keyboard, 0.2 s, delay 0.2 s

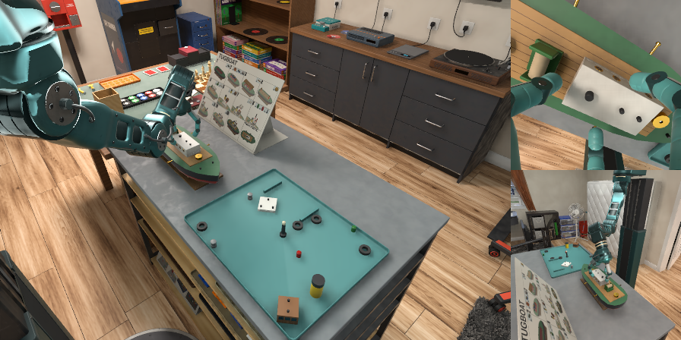R -269 620 979, 0 100 0, 64 0 -77, 80, tips 0 -48 152, 42 24 153, -42 24 152. Base. Camera 1586, 0 63 78, 100 0 0

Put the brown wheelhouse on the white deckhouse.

> d25 r5 s43 e6 x10 thumb 0 1 0 index -1 -1 0 middle 1 -1 0
